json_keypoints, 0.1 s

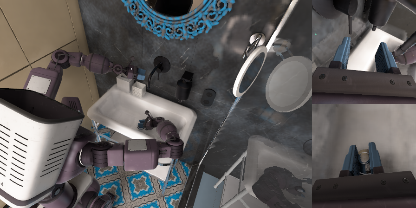R 686 -211 763, -15 88 -45, 99 16 0, 21. L 823 -149 1121, 43 -88 -20, -90 -44 0, 50. Camera -47 -605 1866, 64 25 -72, 43 -90 7
{"right": {"points": [703.2, -317.0, 816.5, 665.7, -214.5, 762.7, 705.8, -207.8, 762.8]}, "left": {"points": [770.8, -43.9, 1145.2, 791.4, -164.7, 1120.8, 854.2, -133.8, 1120.9]}}

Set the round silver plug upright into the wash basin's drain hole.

{"right": {"points": [703.2, -316.9, 814.6, 653.2, -217.2, 759.8, 716.9, -206.0, 760.2]}, "left": {"points": [771.4, -44.0, 1145.3, 792.0, -164.8, 1121.0, 854.8, -133.9, 1121.0]}}
